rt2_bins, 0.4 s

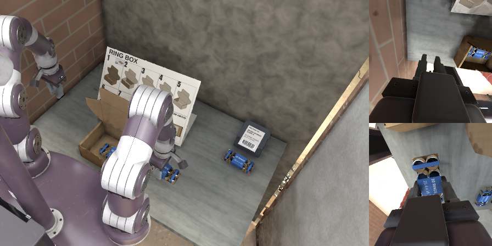R 325 -143 985, 0 -1 -100, 100 0 0, 52. L 352 357 1064, -1 0 -100, 0 -100 0, 21. Base. Camera -202 -430 2056, 56 24 -79, 49 -87 9

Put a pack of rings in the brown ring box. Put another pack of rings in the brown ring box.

0 129 180 128 128 128 128 141 128 128 128 128 128 128 199 128 128 128
